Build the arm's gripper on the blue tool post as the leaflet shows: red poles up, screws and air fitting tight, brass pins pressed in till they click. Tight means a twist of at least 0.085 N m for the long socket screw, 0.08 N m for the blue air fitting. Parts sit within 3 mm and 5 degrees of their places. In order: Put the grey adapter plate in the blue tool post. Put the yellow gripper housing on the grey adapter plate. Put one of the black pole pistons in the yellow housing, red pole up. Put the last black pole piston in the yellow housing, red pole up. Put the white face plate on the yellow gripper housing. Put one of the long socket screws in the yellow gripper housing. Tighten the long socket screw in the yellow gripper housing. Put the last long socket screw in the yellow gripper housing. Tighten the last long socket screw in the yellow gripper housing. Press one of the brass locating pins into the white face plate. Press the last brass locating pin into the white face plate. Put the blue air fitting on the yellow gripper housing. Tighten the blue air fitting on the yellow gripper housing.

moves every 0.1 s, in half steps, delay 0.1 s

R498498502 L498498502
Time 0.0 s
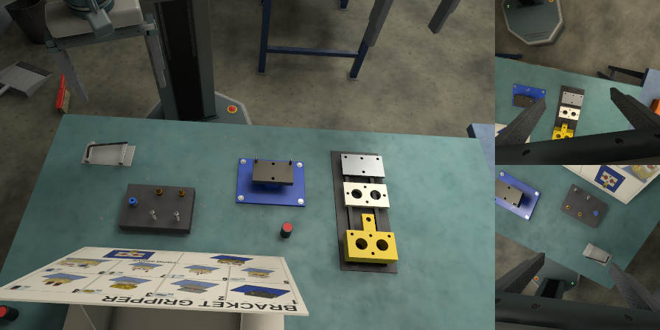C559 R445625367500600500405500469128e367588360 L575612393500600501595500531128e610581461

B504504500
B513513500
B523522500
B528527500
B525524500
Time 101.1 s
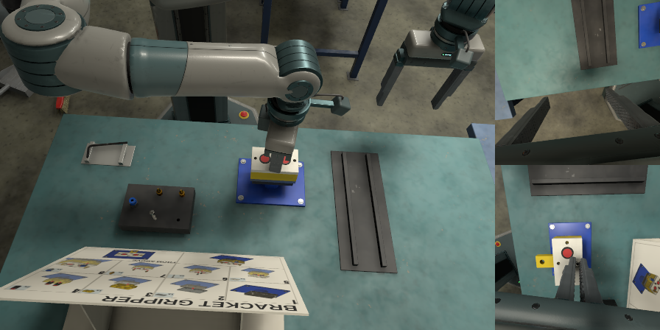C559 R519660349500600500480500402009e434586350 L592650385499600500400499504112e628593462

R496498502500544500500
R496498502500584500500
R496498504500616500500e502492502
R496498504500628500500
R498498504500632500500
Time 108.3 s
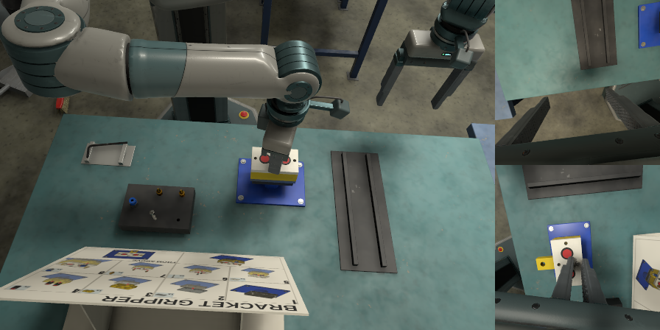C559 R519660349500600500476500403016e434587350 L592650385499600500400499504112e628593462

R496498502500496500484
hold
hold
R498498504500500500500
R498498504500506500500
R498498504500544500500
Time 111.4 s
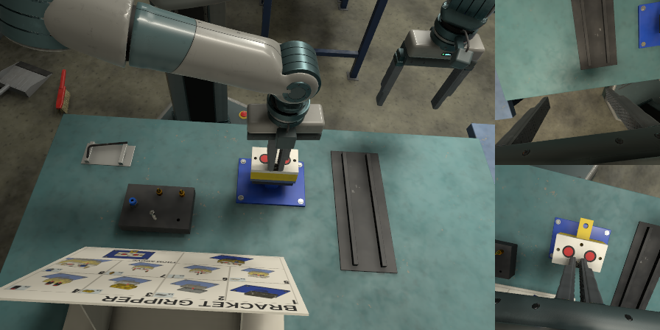C559 R519660349500600500600500494009e437570354 L592650385499600500400499504112e628593462

R498498502498634500500
R498498502498634500500
R498498502500634500500
R496498502500628500500
R496498502500598500500
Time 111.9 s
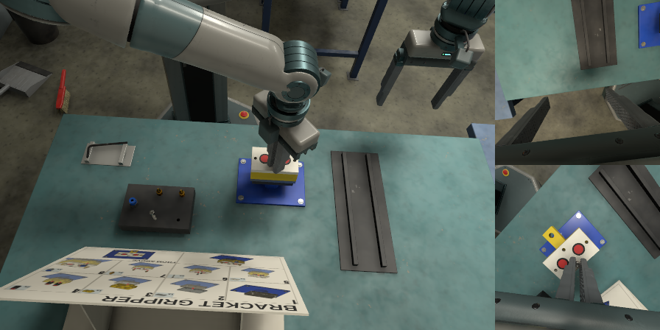C559 R519661349500600500551500414009e440562357 L592650385499600500400499504112e628593462

R496498502500564500514
R496498502500532500507
hold
hold
hold
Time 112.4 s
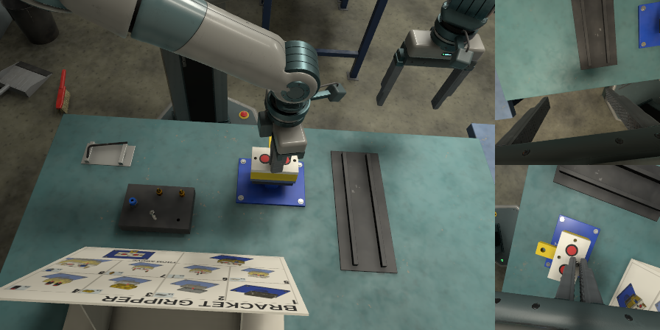C559 R519661349500600500515500401009e441559359 L592650385499600500400499504112e628593462

hold
hold
hold
R498498500500456500500
R498498502500412500500
R498498502500380500500
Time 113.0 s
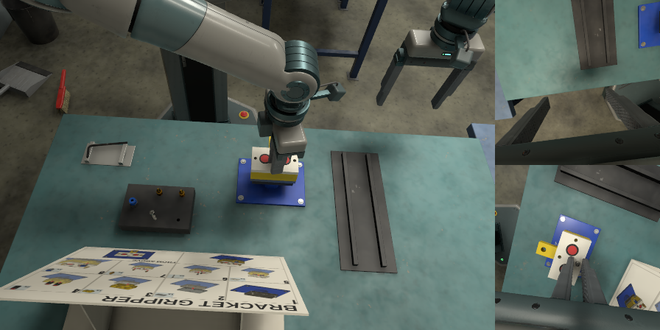C559 R519661349500600500521500402016e441559359 L592650385499600500400499504112e628593462

R498498502500368500500
R496500500500366500500
R498498500500364500500
R498498502500364500500
R498498502500364500500
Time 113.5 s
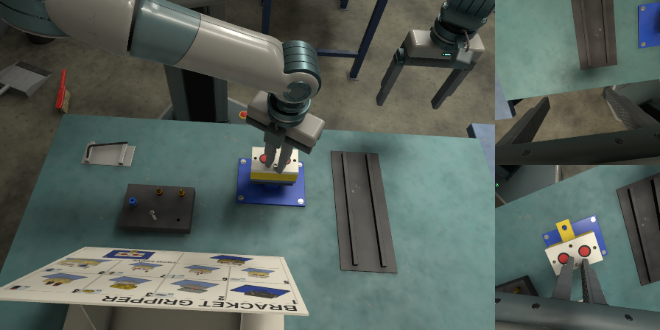C559 R519661349499600500591500458016e438567355 L592650385499600500400499504112e628593462

R498498502500366500500
R496498502500366500500e495526492
R498498500500366500500
R498498500500364500500
R498498500500364500500
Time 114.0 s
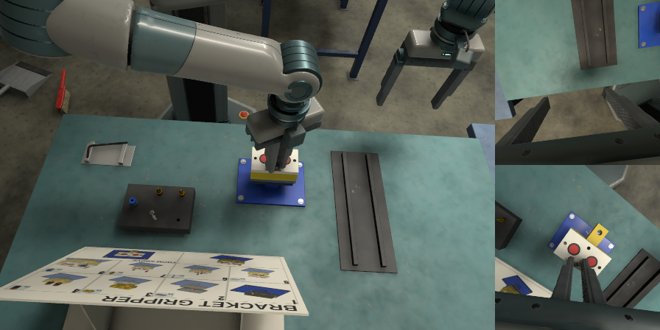C559 R519660349499600500585501553016e436572353 L592650385499600500400499504112e628593462

R496498500500364500500
R496498502502364500500
R496500502502364500500e500520496
R498500502502366500500
R498498500500366498500
